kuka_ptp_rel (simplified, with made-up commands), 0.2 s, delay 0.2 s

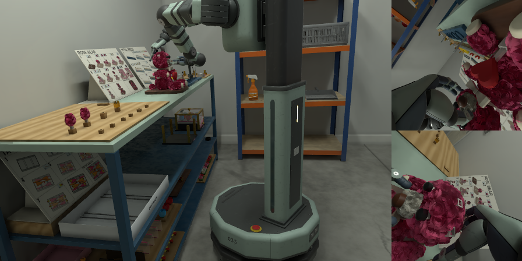R joints 105 -2 34 37 0 -47 -80, 686 0 966, 24 -4 -97, 18 98 1, 60, tips 12 -10 103, 13 89 104, 6 37 63, -8 34 55. L joints 98 -2 41 98 -16 88 -146, 579 -22 943, 88 48 1, -48 88 -1, 44, tips 13 -11 105, 20 -67 105, 5 -68 105, -8 -34 55. Torso joints 712. Base. Camera -654 1120 1026, 66 -69 -28, -73 -68 -7

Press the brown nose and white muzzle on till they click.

R: GRIP(60.2)
L: PTP_REL {A1 0.11, A2 0.22, A3 -0.26, A4 -0.27, A5 -0.01, A6 -0.51, A7 0.23}
L: GRIP(44.5)
